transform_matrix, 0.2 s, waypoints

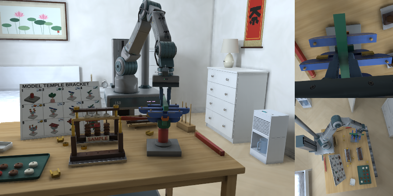R 578 91 989, 0 0 -100, -23 -97 0, 17. Base. Camera 1556 -215 1217, -95 22 -20, 23 97 1
matrix: 0.974 -0.227 -0.002 0.578 -0.227 -0.974 -0.001 0.091 -0.001 0.001 -1.000 0.989; gripper: 0.017
base: 0.000 0.000 0.000

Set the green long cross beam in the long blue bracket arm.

matrix: 0.974 -0.226 -0.002 0.578 -0.226 -0.974 -0.001 0.091 -0.002 0.001 -1.000 0.986; gripper: 0.010
